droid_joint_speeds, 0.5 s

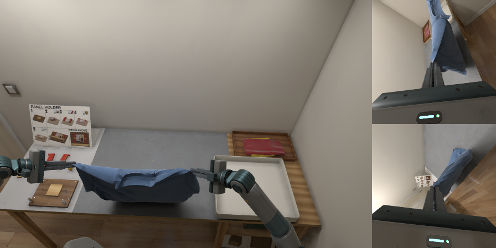R joints 56 70 -21 127 -77 68 -53, 534 -265 453, 51 67 -54, -73 1 -68, 4. L joints 52 67 -14 124 -76 74 -56, 537 277 456, 49 -68 -54, -73 1 -68, 2. Torso joints 736. Base. Camera -80 -245 1349, 71 2 -70, 5 -100 2

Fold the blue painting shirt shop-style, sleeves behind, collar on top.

[0.44, -0.18, -0.02, -0.20, 0.08, 0.29, 0.06, 1.00, 0.46, -0.14, -0.08, -0.20, 0.07, 0.23, 0.07, 0.99, 0.000, 0.000, 0.000, 0.000]
